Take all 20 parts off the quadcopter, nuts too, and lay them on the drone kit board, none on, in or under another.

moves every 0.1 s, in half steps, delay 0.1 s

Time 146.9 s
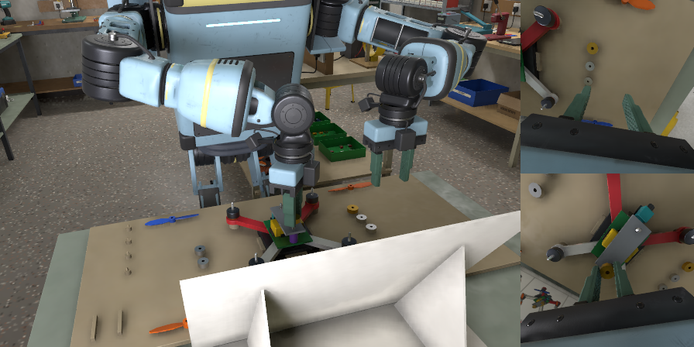C527 R512606416500600500540500591022e437535426 L561603440500600500596500528054e611551498

R445478477500534500500 L414504477
R419490467500548500500 L398502473e439508431
R405500460500558500500 L389500469e428504428
R396502458500564500500 L388500467e420506432
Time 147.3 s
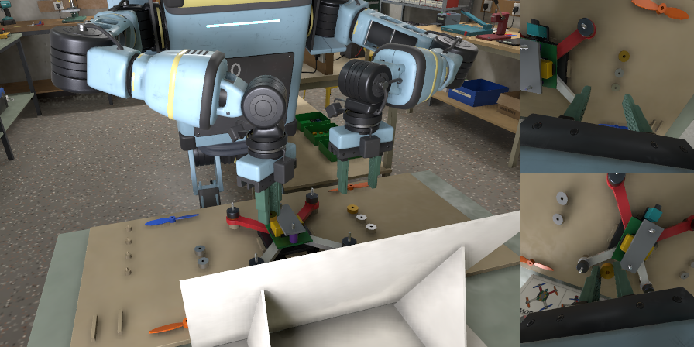C527 R496604409500600500569500573022e422532424 L539603434501600500596499528054e598553483

R394504459500564502500 L391502468e416506439
R401514459500560502500 L393502470e414504446
R414530462500552500500 L398502473e413502452
R446560475500534500500 L424502478
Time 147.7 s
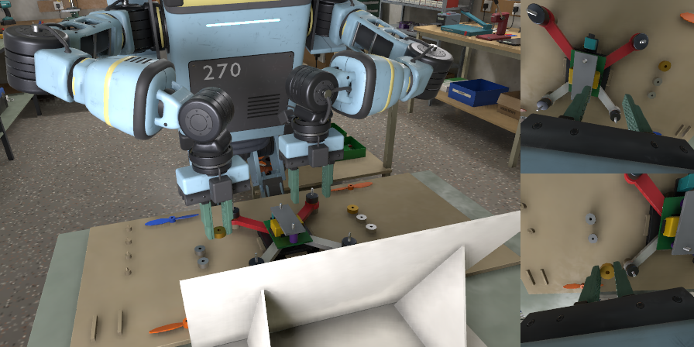C527 R474607400500600500594500535022e405532426 L516604427501600500596499528054e579554470

R479582489500516500500 L453500485
R498580499 L480500493
R502562501
R500540500
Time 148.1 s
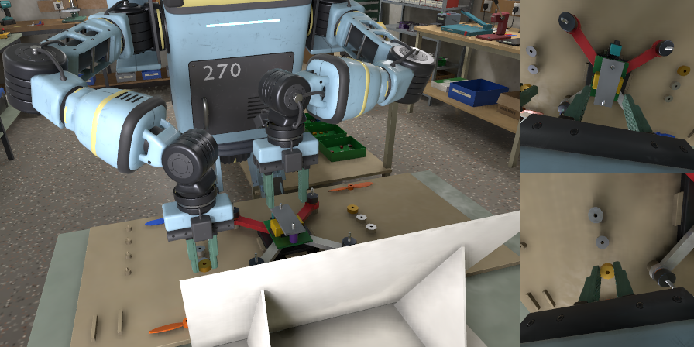C527 R472623399500600500596500528022e405541427 L509604425501600500596499528054e573554467

R500524500
R500510500
hold
hold
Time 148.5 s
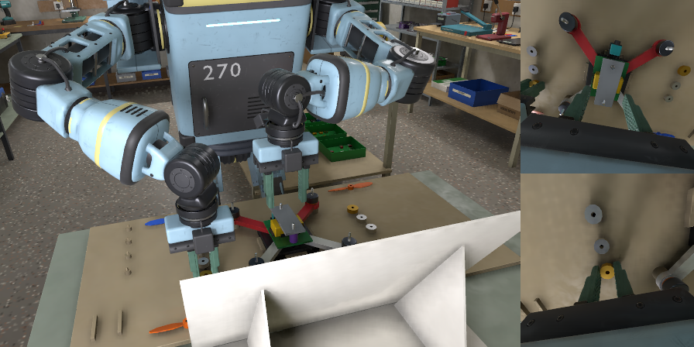C527 R472627399500600500596500528022e406543427 L509604425500600500596500528054e573554468

R500500500500500500514 L500512502
R500500500500500500512 L500524502
L500534502
R500496500 L499540502
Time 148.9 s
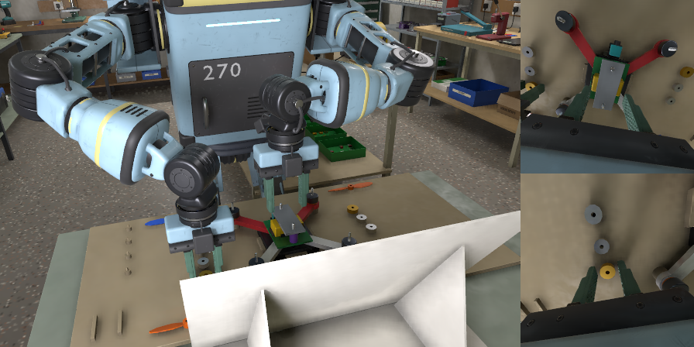C527 R472627399500600500596500528034e406543427 L509608425500600500596500528054e573557468

R500480500 L499536502
R498456500500504500540 L500522500500500500474
R483424504500516500540 L500510500
R464408511500534500535e451446509
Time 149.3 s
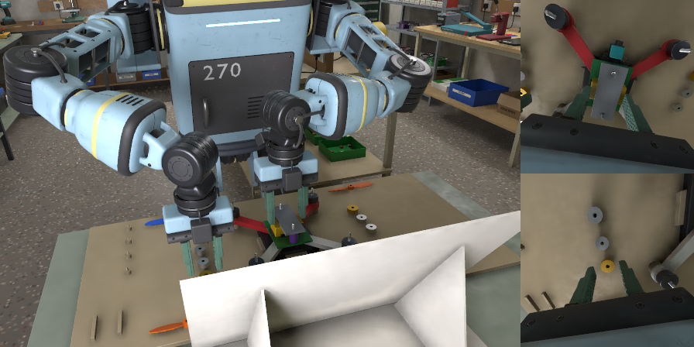C527 R470617399500600500597500523054e402538427 L509614425500600500596499528040e573560469

R442424515500560500500e437454518
R432454515502584500500e432472524 L500498500
R443474512502602500500 L500488500
R462488512502610501500 L500476502
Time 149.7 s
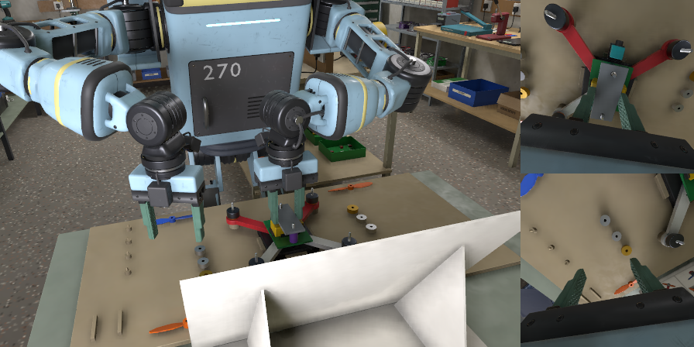C527 R457605402500600500594500465075e389531431 L509613425501600500596499528039e573560469

R477488508500606502500 L502464500
R485496506500594500500 L502468500e505478497
R491500504500558500500 L502480500
hold
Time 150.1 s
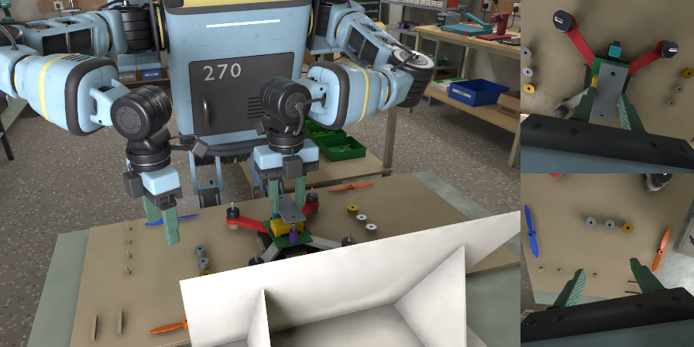C527 R454603403500600500553500415075e385531433 L510606425501600500596500528039e574556468

hold
R502498500500500500500
hold
R502500500500502500500 L502498501
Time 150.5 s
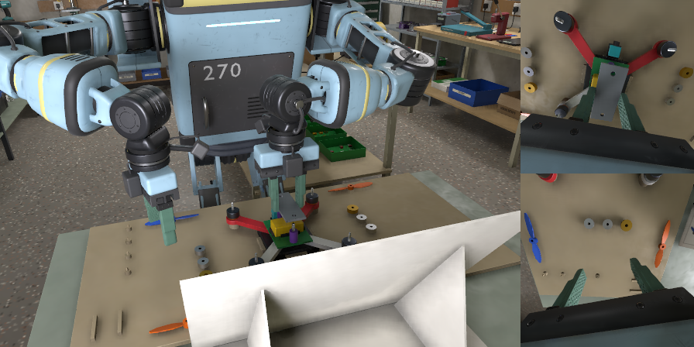C527 R454603403500600500552500414075e385531433 L510607425501600500596499528039e574556468

R517502504499516502500 L516500504
R537502509498536507500 L535502508499500502500
R563504519497556511500e567494472 L563506511
R582506529495574514500e590494466 L582508514
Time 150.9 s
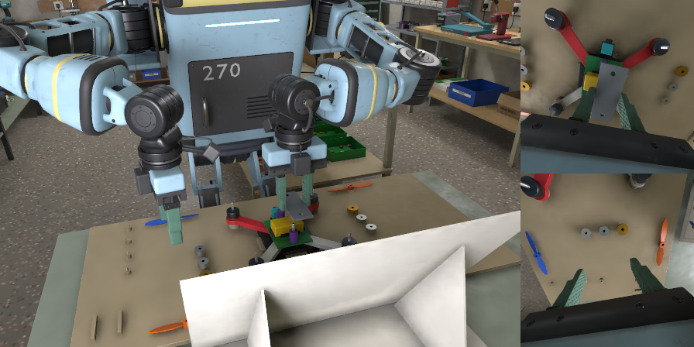C527 R461604406495600499528501404075e393530430 L517607427500600499596501528039e581556472

R593502534498586517500e607500468 L598508518502500500500
R594502536503596518500e618506476 L614508524
R599496539504600517500 L619502521
R605500545509602518500 L618504519
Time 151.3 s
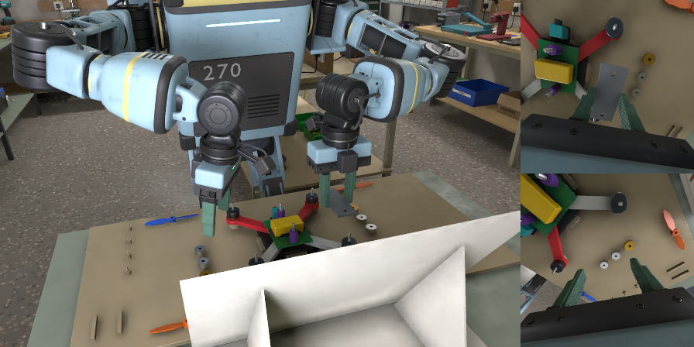C527 R482604414484598508459501409075e418531425 L541608432500600500596500528039e598555484

R605504547510600516500 L616502518
R603506546512598514500 L610500519
R588506537513584509500 L591522518e545492556
R567502526510560506500 L569556511e527506543
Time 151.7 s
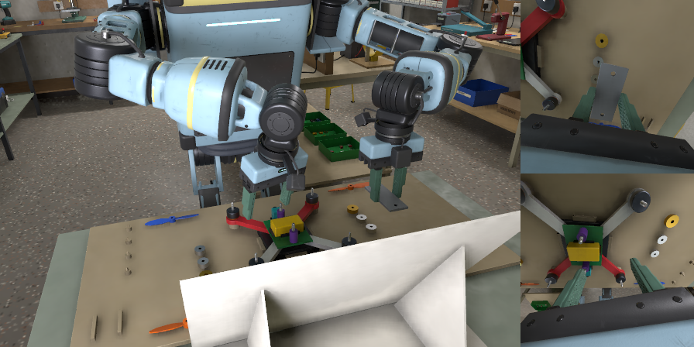C527 R504605424486595529409500458075e439536426 L565610436499600500596501528039e611553498

R538498513506534500500 L543574506
R516498504502512500500 L519574503
R502500500500502500500 L506558500
L502536500
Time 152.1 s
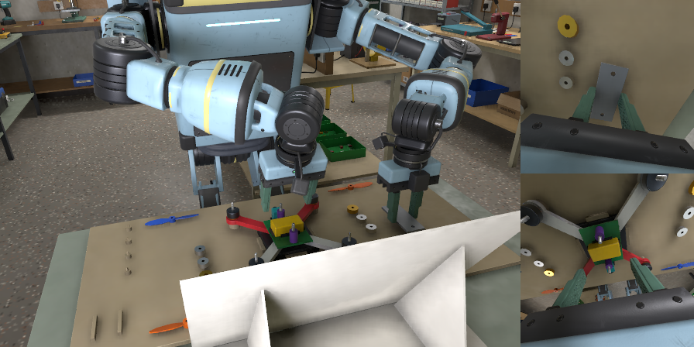C527 R509605425490594533404500472075e442538427 L571626437500600500596500528039e611559501

L502518500
hold
hold
L500500500
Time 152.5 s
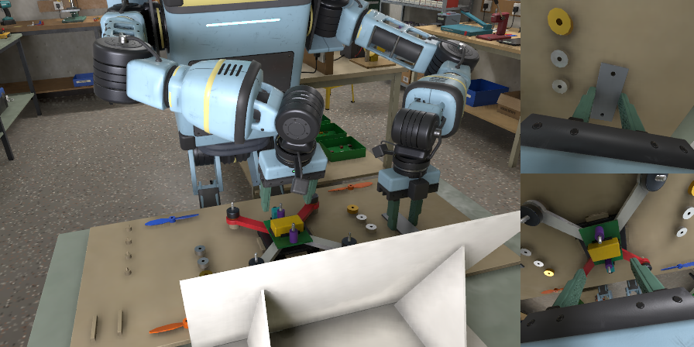C527 R509605425490594533404500472075e442538427 L571627437500600500596500528039e611559501

hold
R500500500
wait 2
R501512498 L500500500500500500515
R503524497 L500500500500500500513
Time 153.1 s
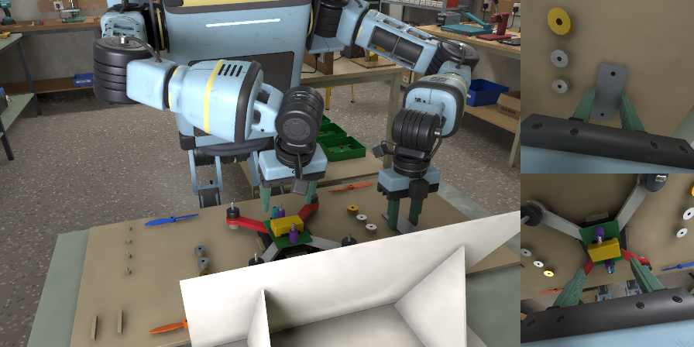C527 R509605425490594533404500472075e442538427 L571627437500600500596500528039e611559501

R504540501
R503548503 L500498500
R500540502 L500484500
R500526498500500498473 L500462502
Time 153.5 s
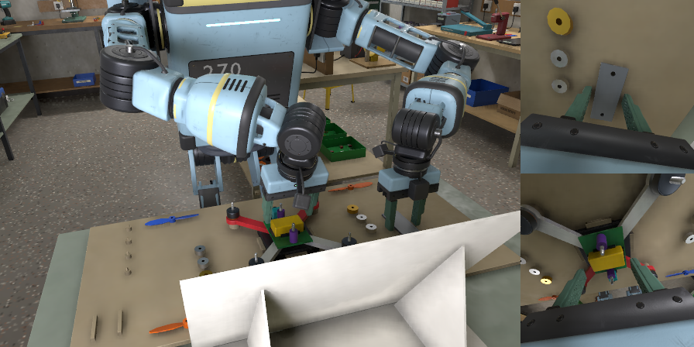C527 R510614425490594533404499472075e444543428 L571627437500600500596500528052e611559501

R500512498 L499428502
L489406505498500499483
L456420515493500498500
L425448528489500497500
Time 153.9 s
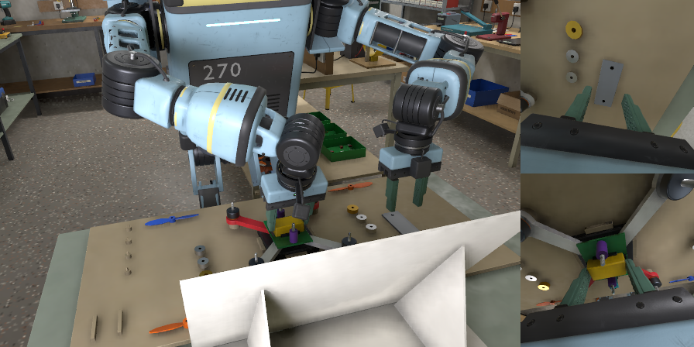C527 R510616425491594533404500472059e444544428 L569611438501600498596500528039e613553501

L403476533484500496500e486502477
L393492532484500496500e472510464
R500502500 L385502525487500497500e454522448
L380504516487500497500e436528436
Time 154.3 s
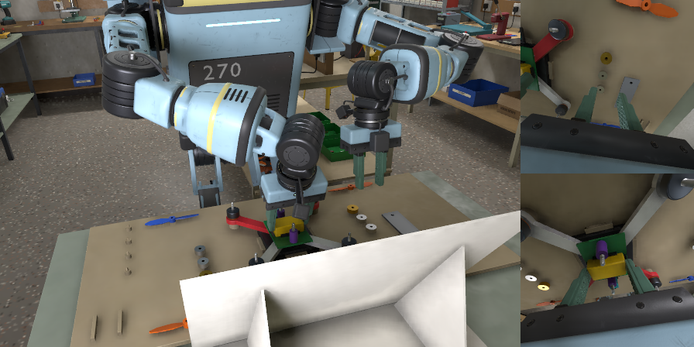C527 R510616425491594533404500472059e444544428 L547606444504599487596500528035e607556493

L378506507489500497500e421528427
L378502498489500497500e409524426
L380500490491500498500e402518430
L391498485494500500500
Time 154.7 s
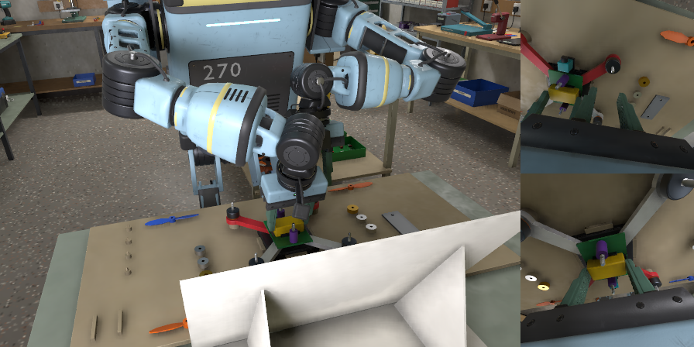C527 R510616425491594533404500472059e444544428 L520607445506597478596500528035e587561477

L418498486494500500500
L449500488496500499500
L478500493
hold
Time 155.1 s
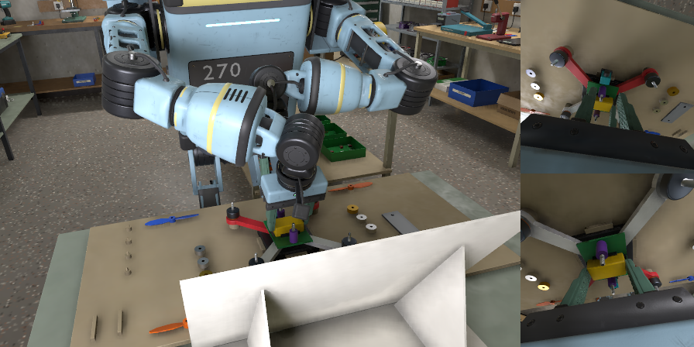C527 R510616425491594533404500472059e444544428 L504606442508597475596500528035e575562471

hold
L500500500
L500502498
L501516498
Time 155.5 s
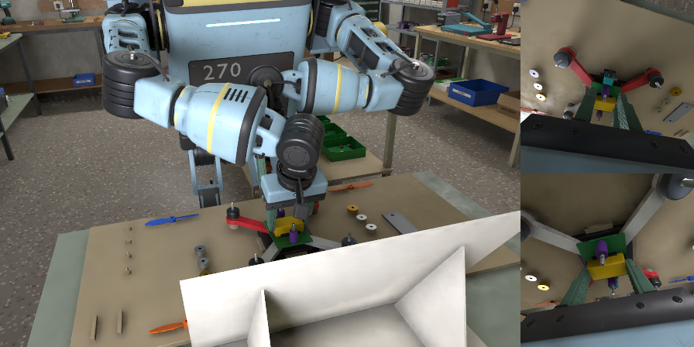C527 R510616425491594533404500472059e444544428 L504606442507597475596500528035e576562471

L503532495
R500506500 L503548495
R501508498 L501554496
R501512498 L501548498e500516508
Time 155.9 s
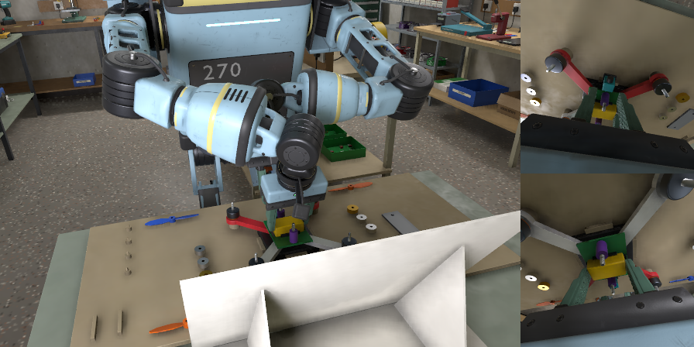C527 R510616425491594533404500472059e444544428 L505616441507597475596500528035e576567473

R500514498 L500530498
L500516498
hold
hold
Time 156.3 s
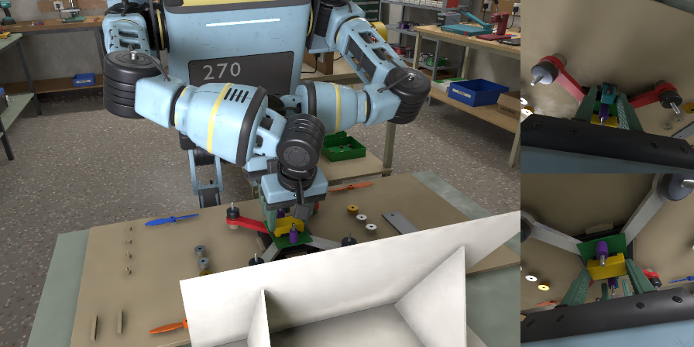C527 R510616425491594533404500472059e444544429 L504620441507597475596500528035e575568474

L502498500500500500474
hold
L501500498
hold
hold
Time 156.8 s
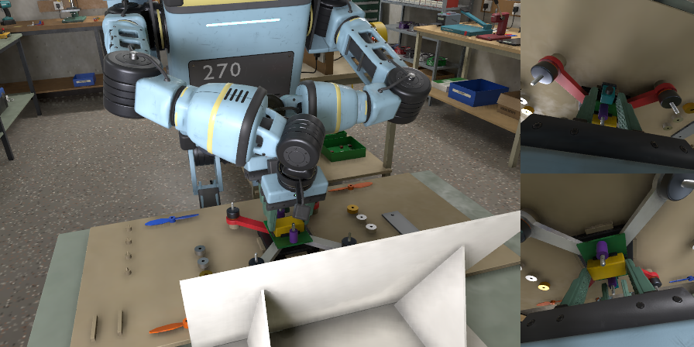C527 R510616425491594533404500472059e444544429 L505620441508597475596500528020e576568474

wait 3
L500498498
L500492498
L498482499
L498466500
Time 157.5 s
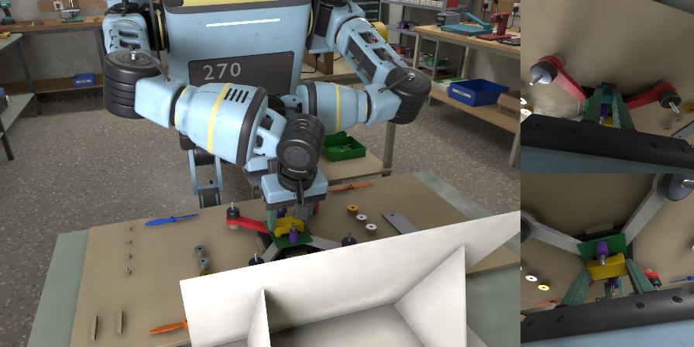C527 R510616425491594533404500472059e444544429 L505619441507597475596500528019e575567474

L500456500
R500504500 L504452499
R498492500 L504456499
R500468498 L502474501
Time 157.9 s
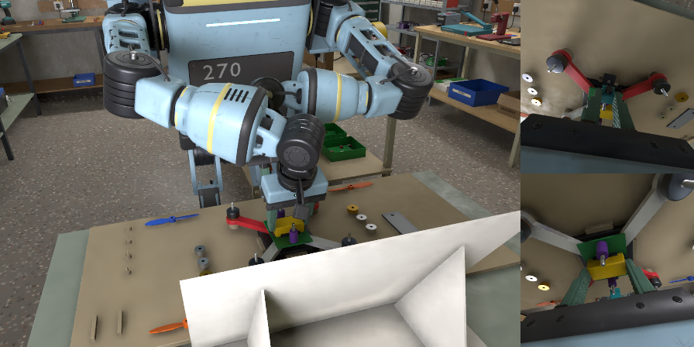C527 R510616425491594533404500472059e444544428 L505609441507597475596500528019e576563472

R503448497
R502450500
R500464500
R500482498
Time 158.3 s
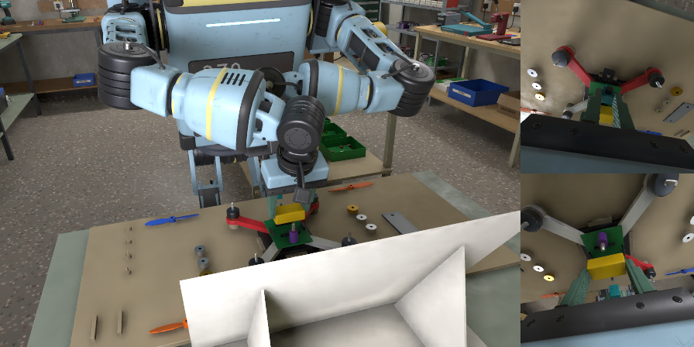C527 R510607425491594533404500472059e442539427 L505607442507597475596500528019e576563472

R500494500
hold
hold
R479502499 L516500504e518492506
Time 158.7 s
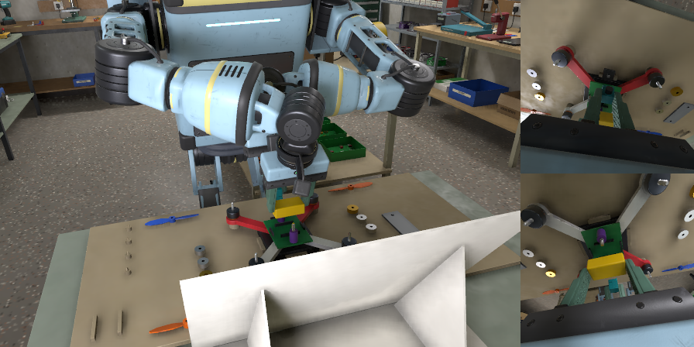C527 R510605425491594533404500472059e442538427 L505607442507597475596500528019e576563472

R456502497 L537502509
R426502494 L569500517
R400504495 L596500527
R385504496 L613498531e605484570
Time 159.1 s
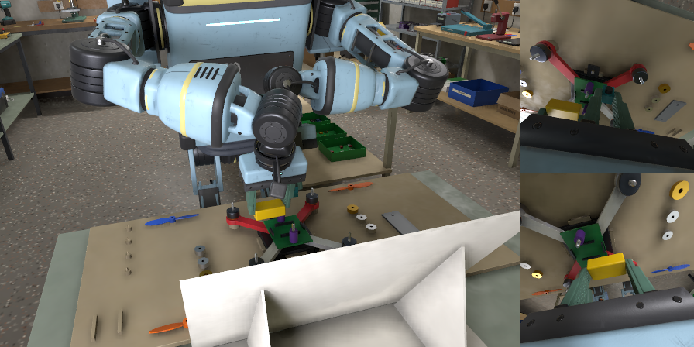C527 R495606423491594533404501472059e427537425 L519607445507596475596500528019e590561479

R382504499 L620500531e605476580
R383504493 L619502529e598476591
R383504487 L615502528e585474596
R384504489 L610500527e573470601
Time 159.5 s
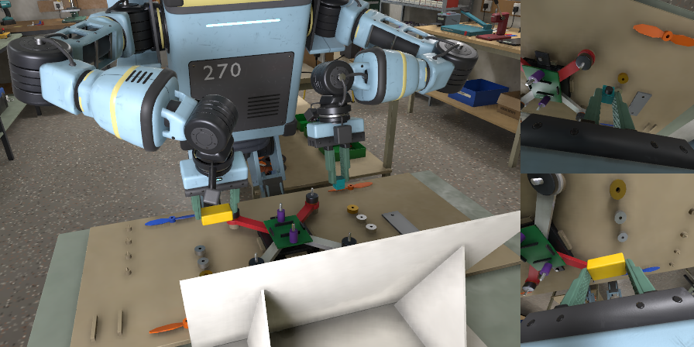C527 R469607422491594533404501472059e403536427 L545607452507596475596500528019e611556499

R387512494 L606508528e564470603
R404534496500500502500 L589532525
R427558498 L565558518
R458568498 L535568508
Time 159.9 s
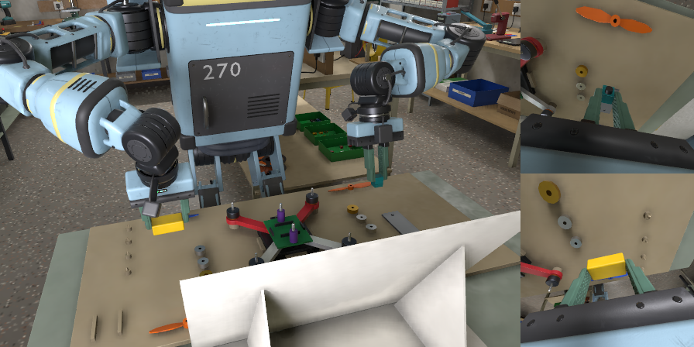C527 R448614421490594533404500472059e387538433 L564614458507597475596500528019e621553518

R483566498e502522501 L512566499
R498548499 L500548498
R502526500 L496528501
R500510500 L497514503
